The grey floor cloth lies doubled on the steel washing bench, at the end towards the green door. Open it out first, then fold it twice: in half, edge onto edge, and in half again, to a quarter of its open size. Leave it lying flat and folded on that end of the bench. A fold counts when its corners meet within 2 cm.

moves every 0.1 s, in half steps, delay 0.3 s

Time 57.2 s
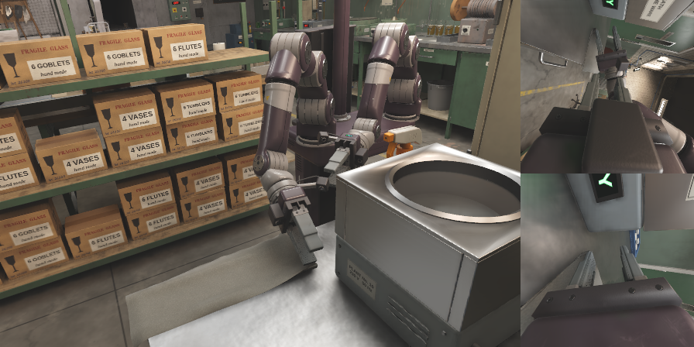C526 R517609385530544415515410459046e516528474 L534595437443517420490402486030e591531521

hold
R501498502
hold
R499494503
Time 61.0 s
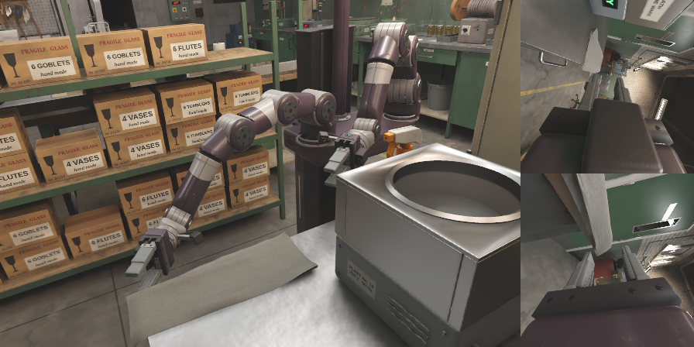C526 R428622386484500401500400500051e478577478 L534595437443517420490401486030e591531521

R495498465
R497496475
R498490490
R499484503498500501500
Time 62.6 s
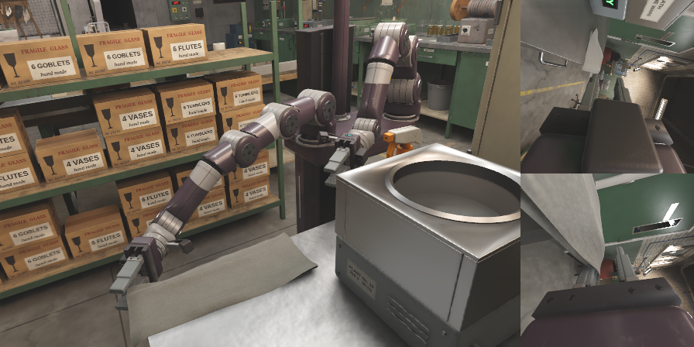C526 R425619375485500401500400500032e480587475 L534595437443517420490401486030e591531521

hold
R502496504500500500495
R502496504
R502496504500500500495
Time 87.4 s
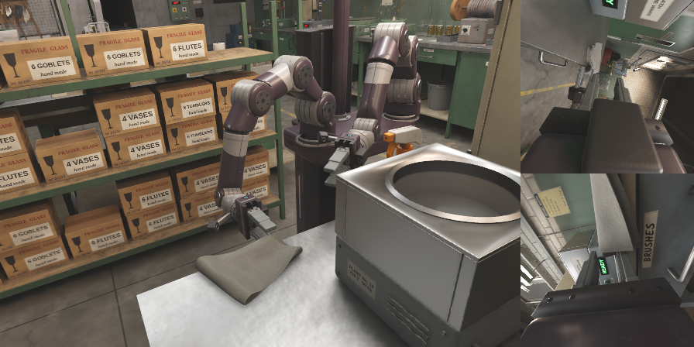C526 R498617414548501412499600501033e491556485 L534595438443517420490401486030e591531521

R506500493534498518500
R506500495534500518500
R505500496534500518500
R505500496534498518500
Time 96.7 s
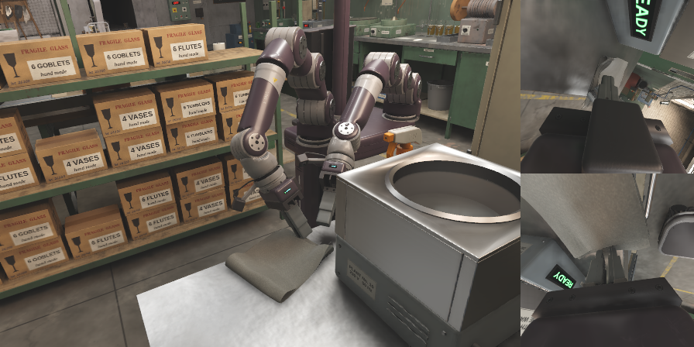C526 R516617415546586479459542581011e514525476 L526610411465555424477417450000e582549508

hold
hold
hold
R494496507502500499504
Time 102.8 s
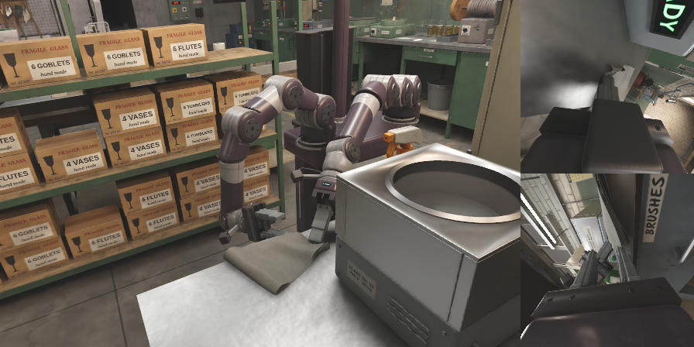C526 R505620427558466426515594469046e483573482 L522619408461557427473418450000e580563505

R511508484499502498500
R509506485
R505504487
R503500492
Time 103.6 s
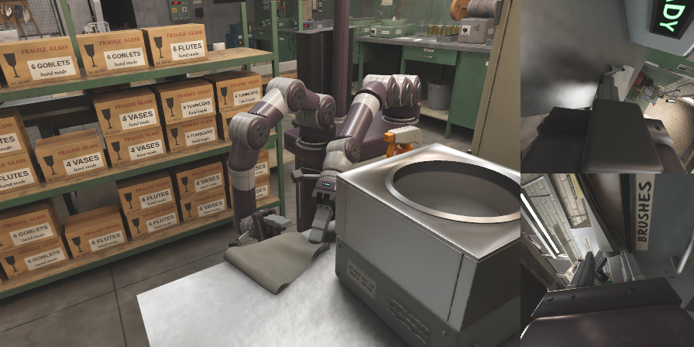C526 R508622422549464420516593468046e488576477 L522619408461557427473418450000e580563505

R490500498492506512500
R487500495491506515500
R487498495492508517500
R487498495492508517500
R489496496491506515497
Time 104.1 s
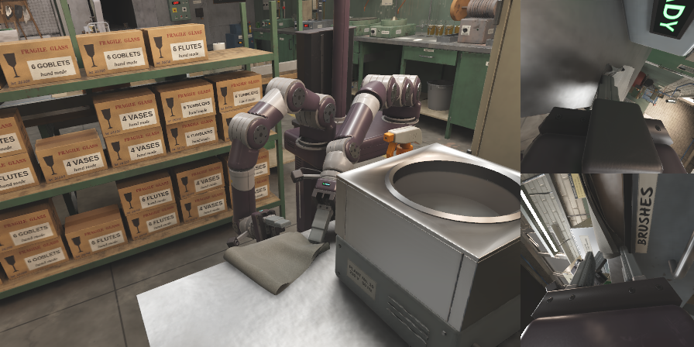C526 R507623422549464420512593465046e488577477 L522619408461557427473418450000e580563505

R491490504501496506500
R494484511511486500494
R495482513520480500500
R496484511525478502495
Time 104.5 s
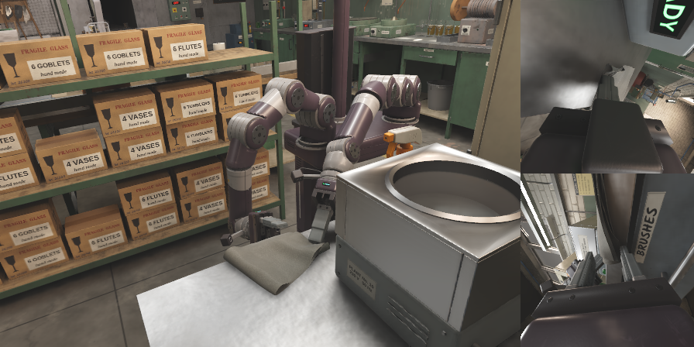C526 R504623420549465420498591459043e487577478 L522619407461557427473418450000e580563505

R499484507528480505500
R500484504529482507495
R502482504527482507500
R503482501528484509497
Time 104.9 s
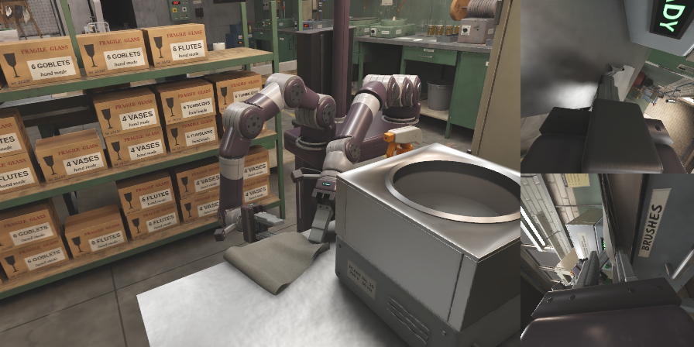C526 R503620423559475423503596471032e484569481 L522619407461557427473418450000e580563505

R504480498528486509500
R505482498524488509500
R504488498514494507500
hold
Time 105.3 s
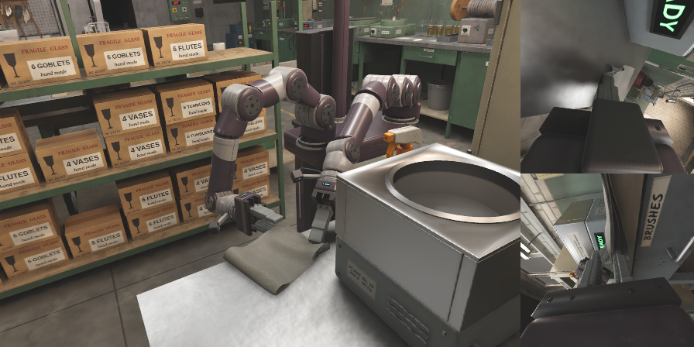C526 R503616423569496428499600493024e485557484 L522619407461557427473418450000e580563505

hold
hold
R501506502500500500495
R499514503
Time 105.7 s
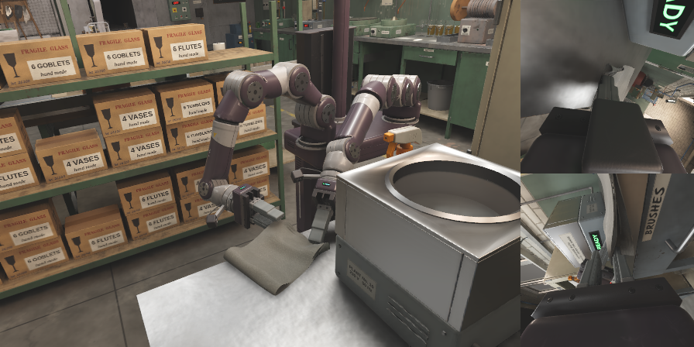C526 R503614422573507432495600505024e487550484 L522619407461557427473418450000e580563505

R499510503500500500495
R501502502500500500495
hold
R503498501500500500495
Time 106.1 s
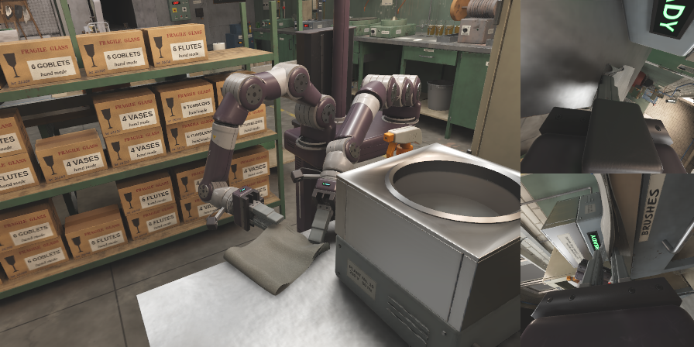C526 R503616423573507432495600505019e486552484 L522619407461557427473418450000e580563505

hold
R501498502498500501497
R501498502
R501498502500500500500
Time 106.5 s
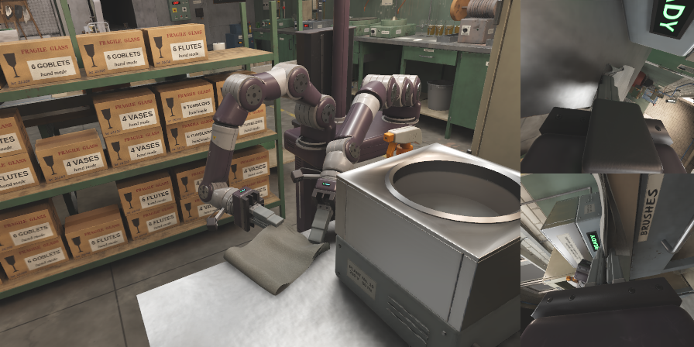C526 R503616423573507432495600505008e486552484 L522619407461557427473418450000e580563505

hold
R503498501500500500497
hold
R501498502
R501498502500500500504
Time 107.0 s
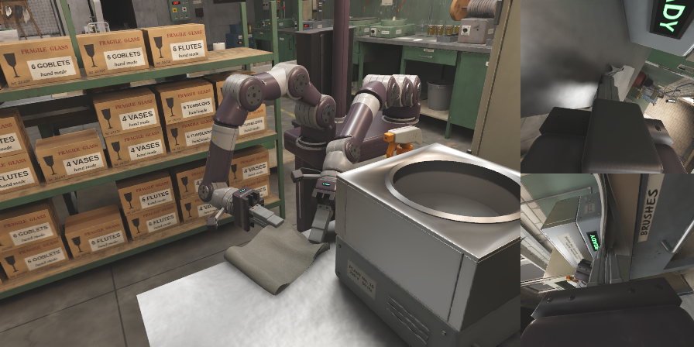C526 R503616423573507432495600505004e486552484 L522619407461557427473418450000e580563505

hold
R500498500503500501508
R496494502508504503500
R494490501514508507500
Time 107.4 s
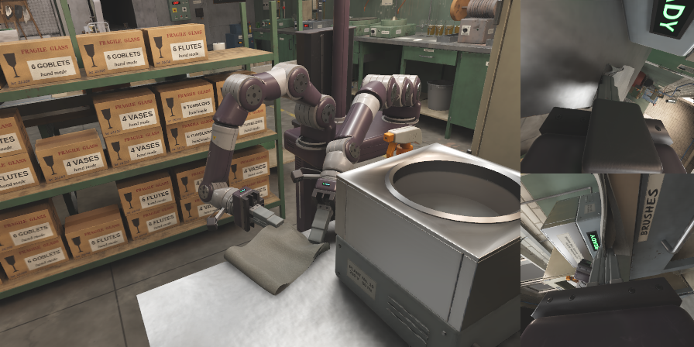C526 R503616423573507432495600505003e486552484 L522619407461557427473418450000e580563505

R493488499517510508500
R491488500518510510500
R491488500519510509500
R491488500522508510500
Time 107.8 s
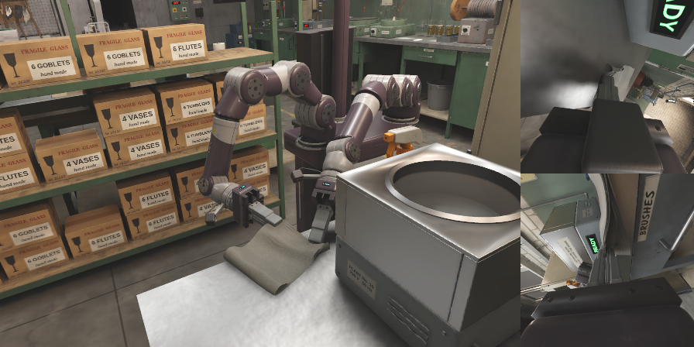C526 R502615423570514430492599512004e487548485 L522619407461557427473418450000e580563505

R491488500519508509500
R492488501517508508500
R495490502511506506500
hold
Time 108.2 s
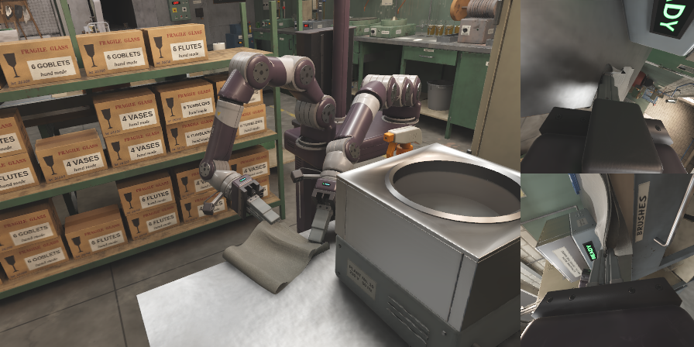C526 R500613422563530429487595527004e491539488 L522619408461557427473418450000e580563505

hold
hold
hold
hold
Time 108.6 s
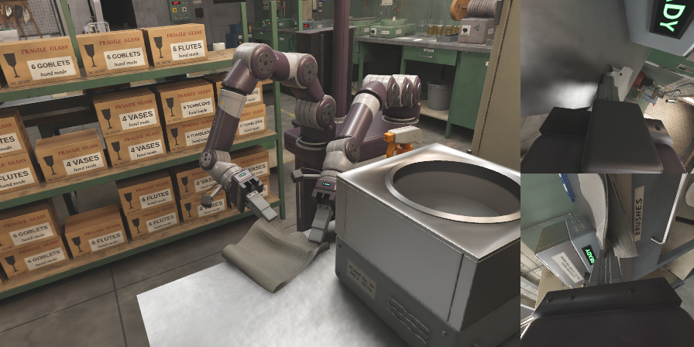C526 R499611422560536428485593534003e494534490 L522619407461557427473418450000e580563505

hold
hold
hold
hold
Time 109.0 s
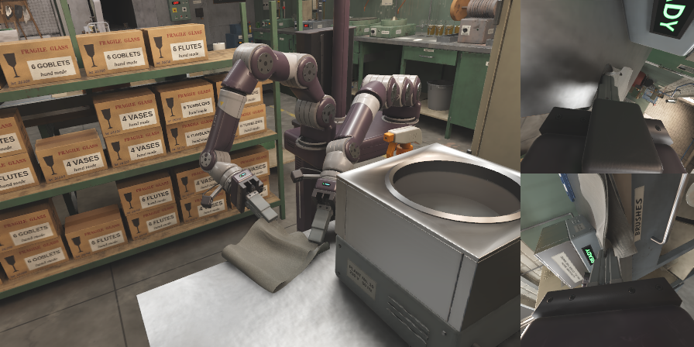C526 R499612422560536428485593534003e494534490 L522619407461557427473418450000e580563505

hold
R503504503489494494504
R506508504478488490500
R505510506473486488500
R508510507472486486500
R507510506472486486500
R506508504475488487510
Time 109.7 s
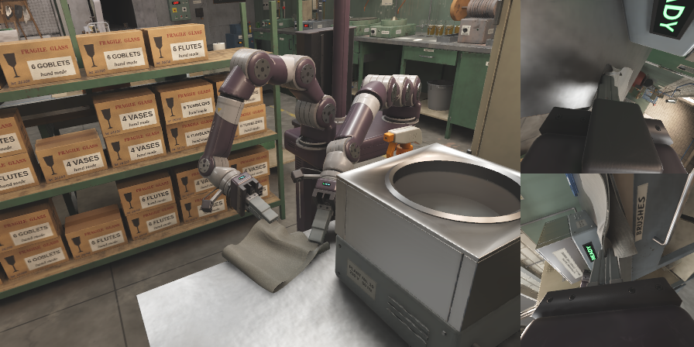C526 R499613422564528429487596526003e491539488 L522619408461557427473418450000e580563505

R504504505485492491506
hold
hold
hold
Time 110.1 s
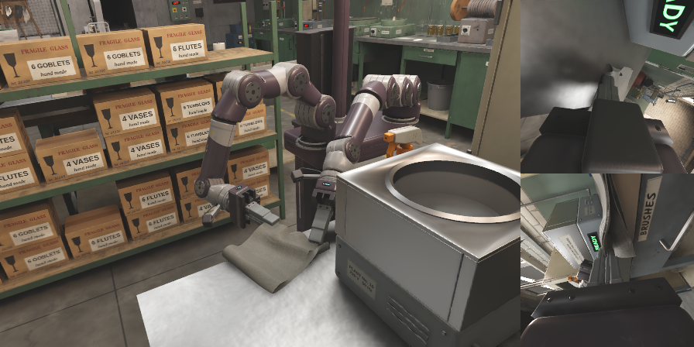C526 R501615423574507433495600505013e485552485 L522619407461557427473418450000e580563505

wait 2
R503494501500500500507
R504490498
R508490494501500502500
R515494489
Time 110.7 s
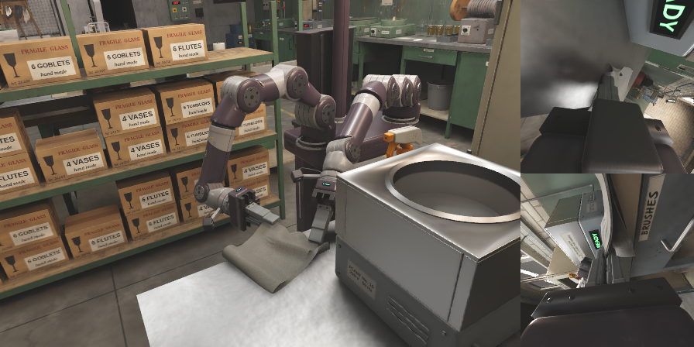C526 R501615424575505434496600503008e485553485 L522619407461557427473418450000e580563505

R518498487501500502500
R518498486
R518496486501500502500
R519496485503500503500
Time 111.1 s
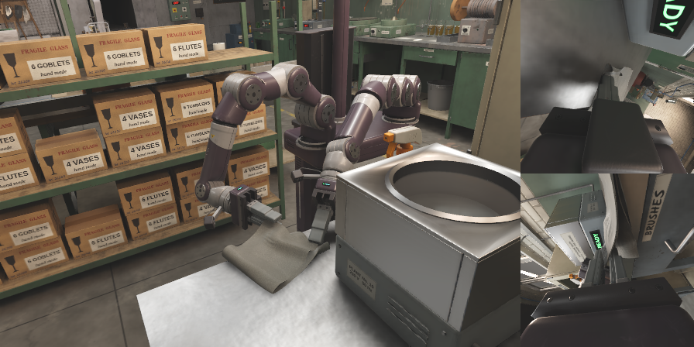C526 R503614422575506434496600504015e486552484 L522619407461557427473418450000e580563505

R518496486
R517496488
R510498493
hold
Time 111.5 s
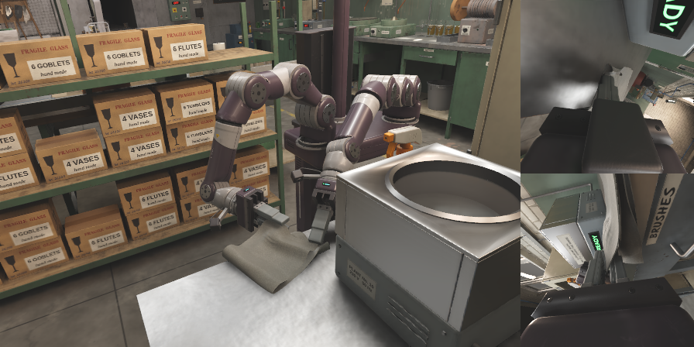C526 R506614419574508434494600505015e489550482 L522619407461557427473418450000e580563505

hold
hold
R501498502501500502500
hold
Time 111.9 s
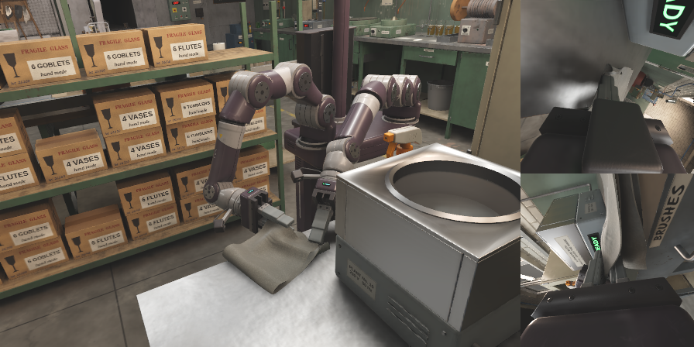C526 R508614417574508434494600506015e490550481 L522619407461557427473418450000e580563505

hold
hold
hold
hold
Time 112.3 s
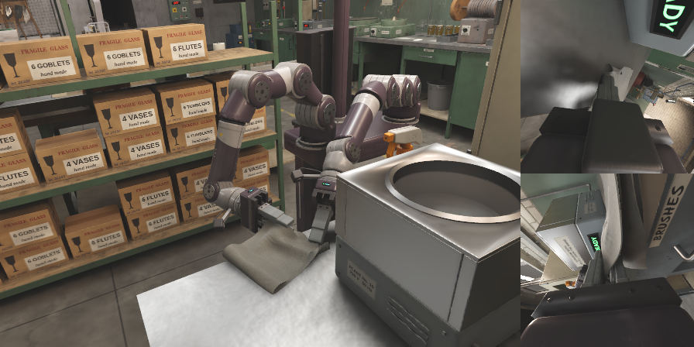C526 R508613417574509434493600506015e491550481 L522619407461557427473418450000e580563505

R493498510
R484498518497500499500
R479500521
R479500521499500498500
R479500522499500498500
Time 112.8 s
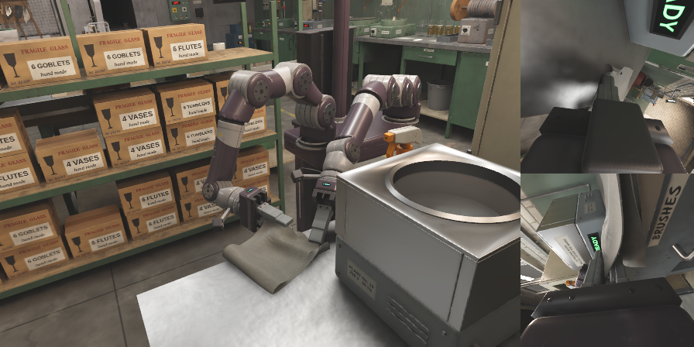C526 R507613418574509434493600506015e490550481 L522619407461557427473418450000e580563505

R482500519
R490498511
hold
hold
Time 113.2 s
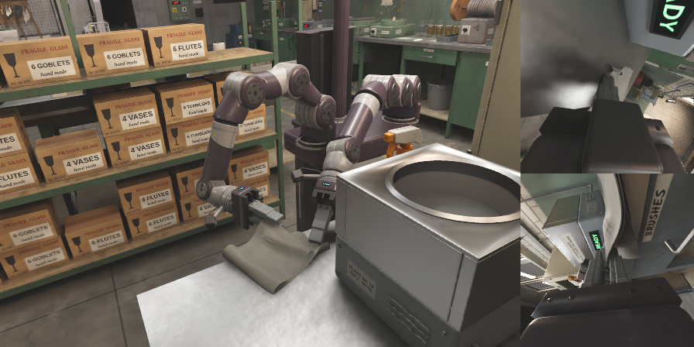C526 R502614422574507433494600505015e487551484 L522619407461557427473418450000e580563505

hold
R501502502500500500497
R501506502500500500495
R501504502500500500497
R501500502500500500497
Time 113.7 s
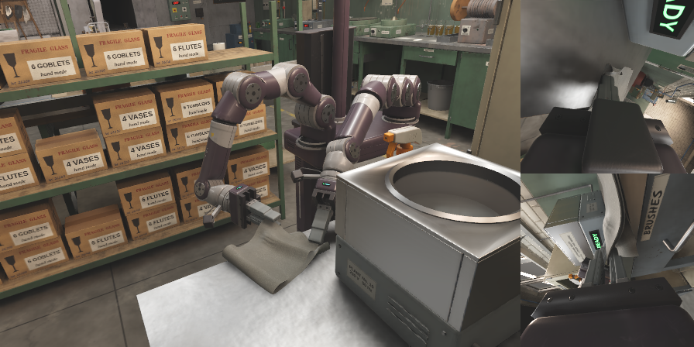C526 R501614423574507434494600505014e486551485 L522619407461557427473418450000e580563505

hold
R500498500500500500497
hold
R503498501
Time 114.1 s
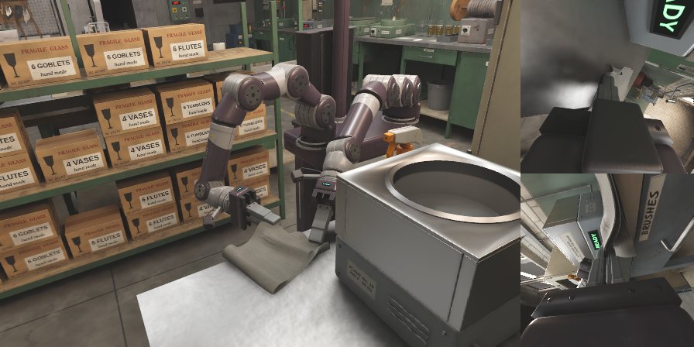C526 R501615423574507434495600505006e485552485 L522619407461557427473418450000e580563505

hold
hold
hold
R506494499504504500500 L508504499
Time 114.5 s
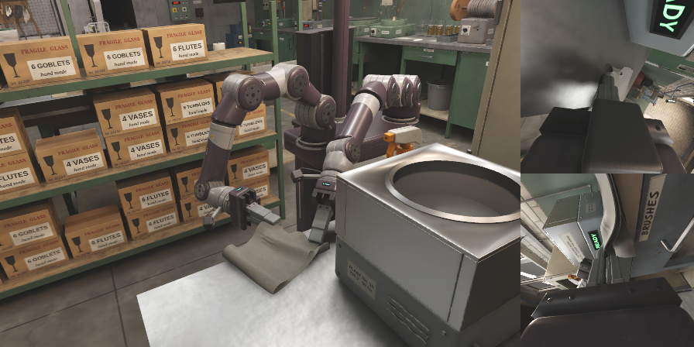C526 R501615423574507434495600505006e485552485 L522619407461557427473418450000e580563505

R513490499509508500500 L513504494502498499500
R516486497513508501500 L515504493502496499500
R516486497515508500500 L516504493500496500500
R514486498516510502500 L516504493500496500500
R514486498516510502500 L516504493502494499500
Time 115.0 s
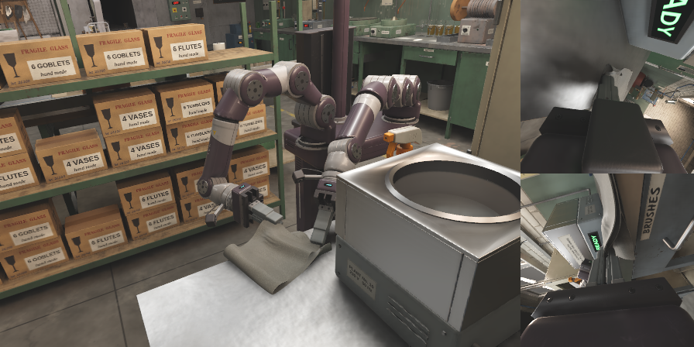C526 R503614423572510431495599510006e487549485 L523619406462557427474418449000e581564504

R514484498516510502500 L515504493
R514484496517510503500 L515504493500496500500
R511482495518508505500 L513504494500496500500
R509478496520508504500 L511504495
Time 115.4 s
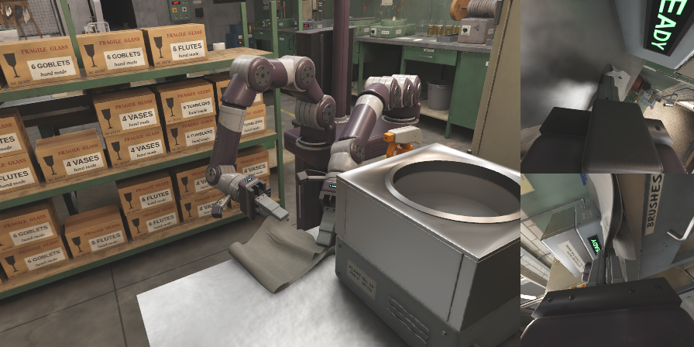C526 R506611422566519428495597522006e492541487 L526619404464557426476418448000e581564504

R504472494521508504500 L508504499
R499468492524506505500 L505504502501498497500
R499470492524506505500
R499474494521506504500
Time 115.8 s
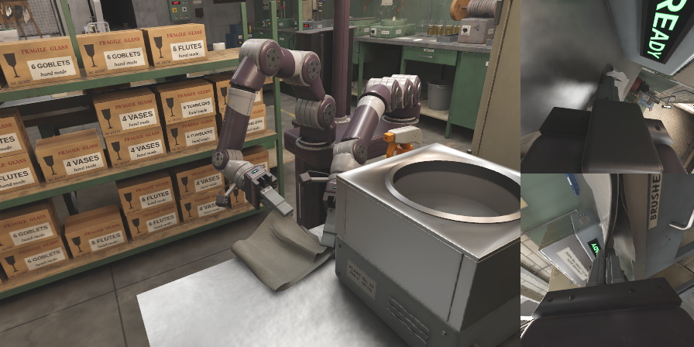C526 R508607421560532427495593536006e499532489 L528619403465557425477418448000e582565503

R499484498512502503500
L503504503500500500500
R501498502500500500500
hold
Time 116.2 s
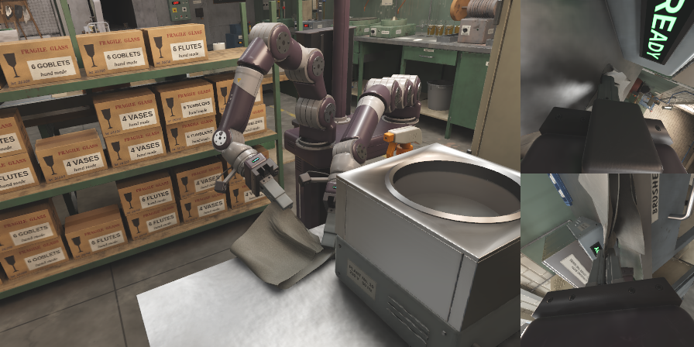C526 R508601419556545431494586551006e505523492 L528619403466557425476418448000e582566503

L503502503
L505492506498500501500
L505482511497502503509
R501496502 L498474516496502511500
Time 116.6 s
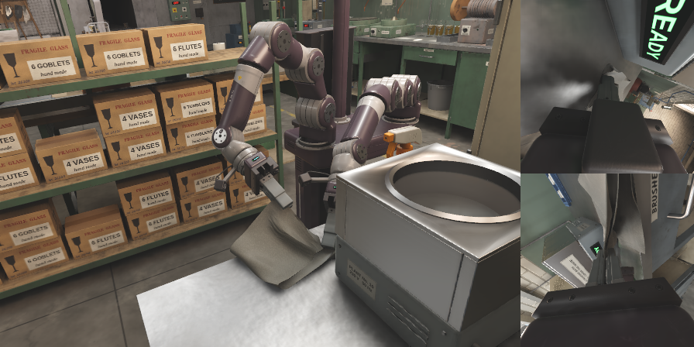C526 R508601419556546431494586551006e506523492 L528619403466557425477418448000e582565503

L493470519497500517500
L486472524498500521511
L484476527500498524500
Re492492493 L483482530501498526509
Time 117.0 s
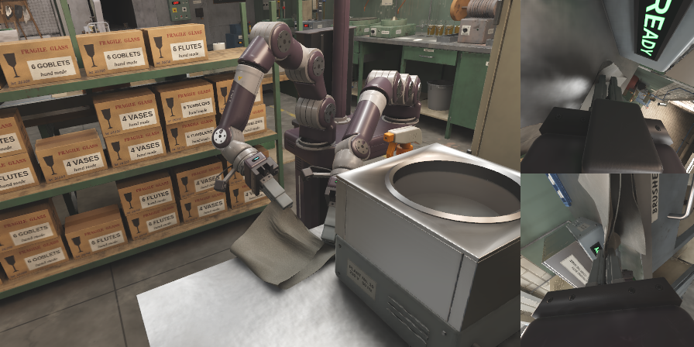C526 R508601419556546431494586551006e506523492 L528615404463553424481415450008e583560504

L479480531501500530500
L473486536502502534506
L474498534505502531500
L477496528505502526500
